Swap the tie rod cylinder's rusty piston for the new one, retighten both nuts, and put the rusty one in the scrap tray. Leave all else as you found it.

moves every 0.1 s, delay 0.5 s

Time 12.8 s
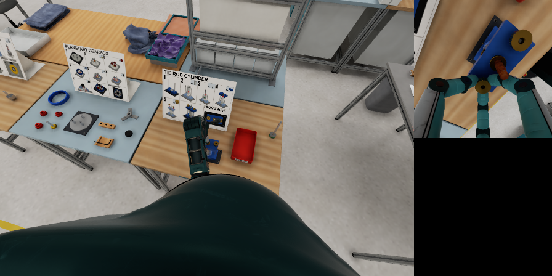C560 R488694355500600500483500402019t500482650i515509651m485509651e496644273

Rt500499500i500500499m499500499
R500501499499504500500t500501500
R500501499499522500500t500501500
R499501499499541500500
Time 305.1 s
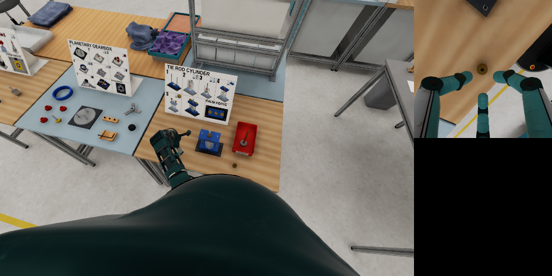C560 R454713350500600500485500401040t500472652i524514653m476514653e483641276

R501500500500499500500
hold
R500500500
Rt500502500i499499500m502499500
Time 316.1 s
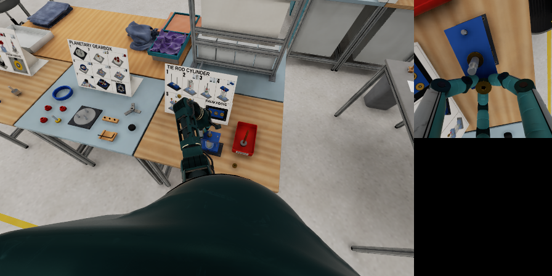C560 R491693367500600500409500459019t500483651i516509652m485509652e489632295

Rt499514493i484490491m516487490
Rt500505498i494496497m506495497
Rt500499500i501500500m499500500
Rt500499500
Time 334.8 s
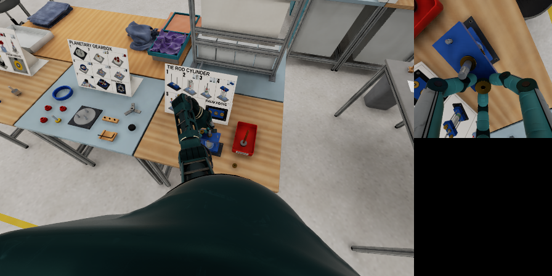C560 R491693367500600500402500482026t500479651i518510651m481511652e488628299

R500497500500484500500t500499500
R500498500499472500500m499500500
R500499499499462500500
R500500499500458500500
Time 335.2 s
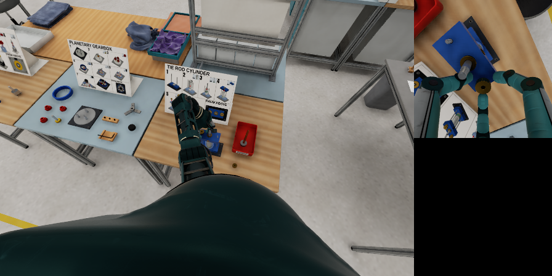C560 R491693367500600500402500482040t500472652i524514652m475514652e488628299

R501500500501457501500
R501500500501457501500
R501500500500459500500
R501502500500468500500
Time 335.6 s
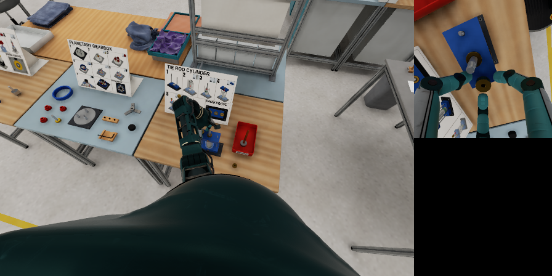C560 R491692367500600499412500453041t500471652i525514652m475514652e489631295

R500503500501478500500
R500502500501489500500
hold
hold
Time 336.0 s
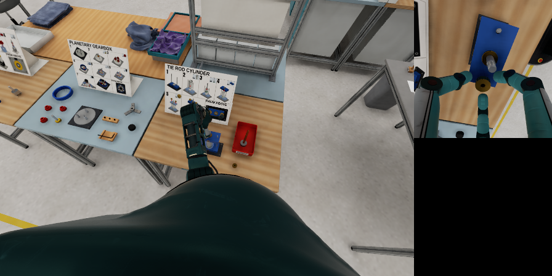C560 R491692367500600500458500409042t500471652i525514652m475515652e493638286

R501501499500500500500
hold
R500500500t500505500i495497500m504498500
Rt500511500i491495500m509495500
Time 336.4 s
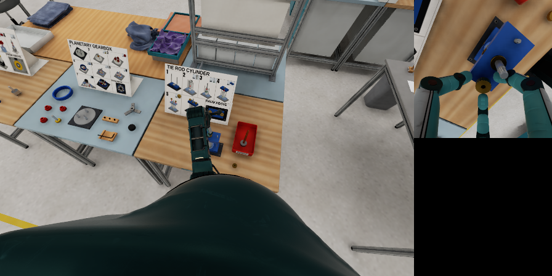C560 R491693367500600500484501401042t500471652i525514652m475515652e496640284

Rt500512500i490494500m510494500
Rt500502500i498499500m502499500
Rt500505498i492496497m507496497
Rt500512494i484491491m515491492
Rt500519490i476486485m523487486
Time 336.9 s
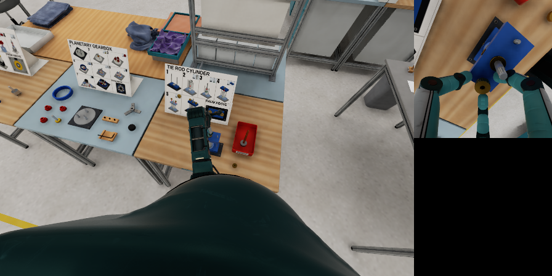C560 R491693367500600501485501401040t500472652i524514652m475514652e496640283

hold
R500499500500512500500
R500500499499534500500
R499500500499550500500
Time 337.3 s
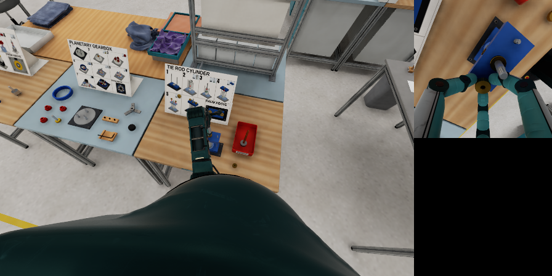C560 R491693367500600500485500401023t500480652i517510652m483510652e496640283

R500500500500555500500i479488486
R500500500500555500500
R500500500500556499500
R500499501500544499500
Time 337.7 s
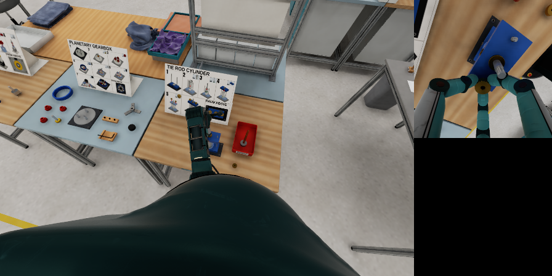C560 R491693367500600500471500404020t500482651i515509652m484509651e495640284

R500499501500521499500
hold
hold
hold
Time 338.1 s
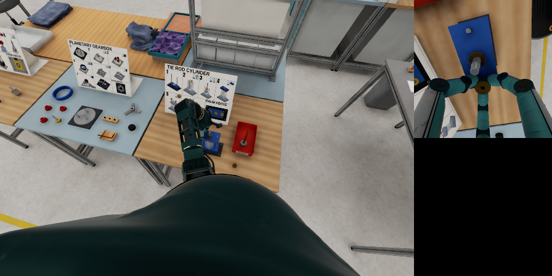C560 R491693367499600500406499465020t500482651i515509651m484509651e489631296

hold
hold
R500499501
hold
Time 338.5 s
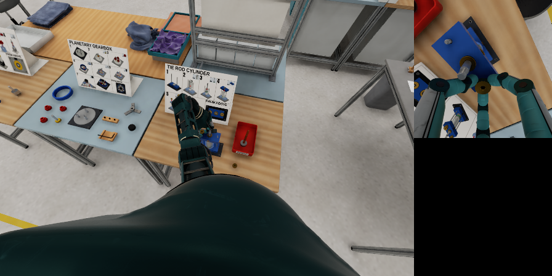C560 R491693367500600500401500483020t500482651i515509651m484509651e488628300

hold
Rt500508496i488493494m511494494
Rt500499500i499500500m501500500
Ri501500500m499500500
Rt500499500i501501500m499501500
R501500501t500499500m498501500
Rt500498500i501501499m498501500
Rt500493500i507504499m494504500
Rt500492501i508505500
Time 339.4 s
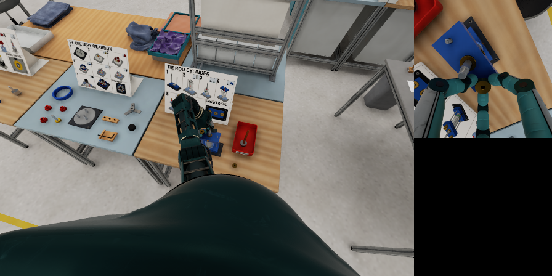C560 R491693367500600500402500482022t500481651i517510652m483510651e488628300

Ri507504500m495503501
Ri503501501m497502501
R500499499500496500500
R500498499500489500500t500499500
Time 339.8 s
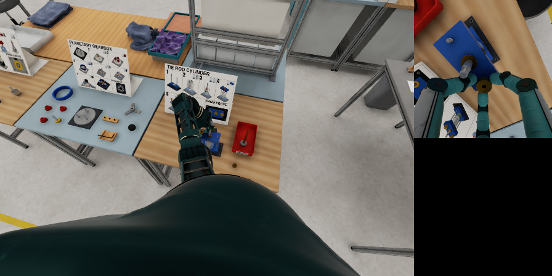C560 R491693367500600500402500482027t500479652i519511652m481511652e488628300

R499497500500478500500
R499498500500466500500
R500500500500459500500
R501500499500458500500
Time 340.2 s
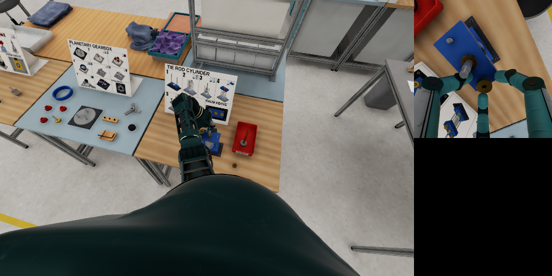C560 R491693367500600500402500480042t500472652i526515653m475514652e488628299

R501500499500458500500
R501500500500457501500
R501501501501463501500
R501502501501473500500
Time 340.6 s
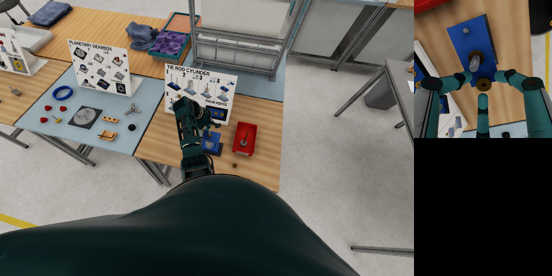C560 R491692367500600500421500439042t500471652i526515653m475514652e490634292

R500503500500484500500
R500501500500493500500
hold
hold
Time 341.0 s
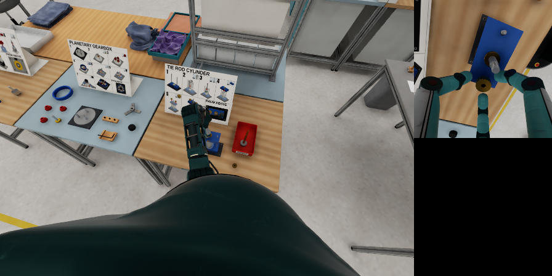C560 R491692367500600500470500405042t500471652i526515653m475514652e495639285

hold
hold
R500501499
R500501498
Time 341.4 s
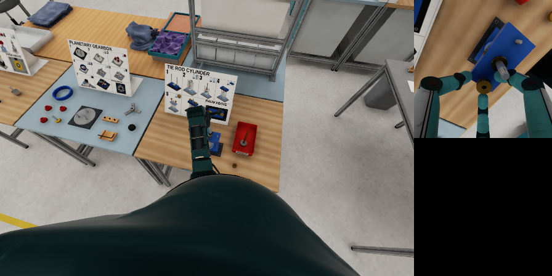C560 R491693367500600500485500401042t500471652i526515653m475514652e496639284

hold
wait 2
Rt500505500i495497500m505497500
Rt500511500i490494500m510495500
Rt500512500i489494500m510494500
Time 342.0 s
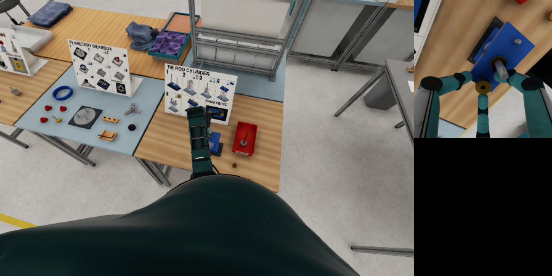C560 R491693367500600500484500401042t500471652i526515653m475514652e496640284

Rt500503499i495497498m504498498
Rt500508496i488493494m511493494
Rt500514493i482490489m519489489
R500500500500512500500t500513494i485491491m517490491
R500500500500534500500i485492492
R500500500500549500500
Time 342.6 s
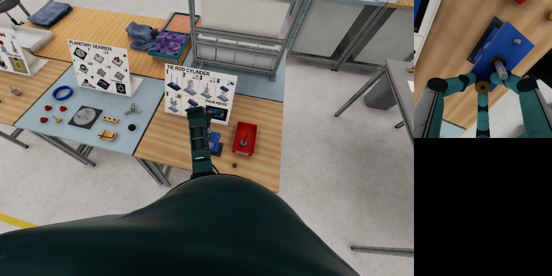C560 R491693367500600500484500401025t500480653i518511653m482510653e496640283

R500500500500555500500t500513494i485491492m517490491
R500500500500556500500t500515493i483490490m519489489
R500500500500555500500t500516492i480489488m521487487
R501499500500543499500t500517491i479488487m522487486
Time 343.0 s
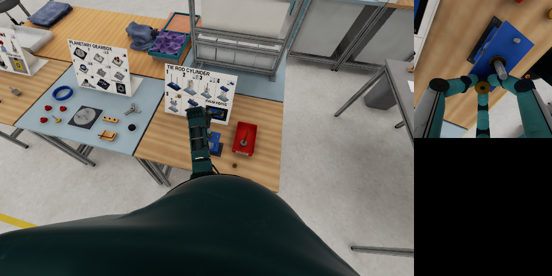C560 R491693367500600500471500404020t500482651i515509651m484509651e494639285

R501499500499521499500m522487486
Rm522486486
R501499500500500500500
hold
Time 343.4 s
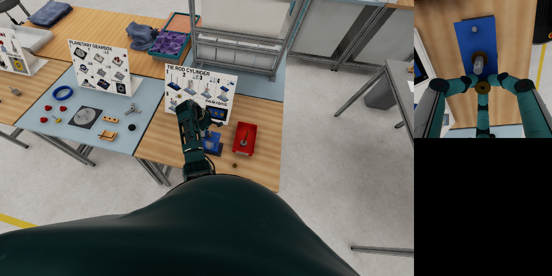C560 R491693367499600500416500447020t500482651i515509651m484509651e490634292

Rt500509496i489494494m512493494
Rt500499500i499500500m501500500
Ri501500500m499500500
Rt500498500i501501500m499501500
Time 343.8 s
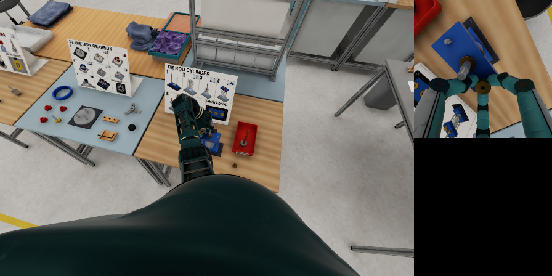C560 R491693366500600500401500483019t500482651i515509651m484509651e488628299

Rt500498500i501501500m499501500
Rt500498500i502501500m498501500
Rt500493501i507504500m494504500
Rt500493501i507504500m493504500
Rm495503500
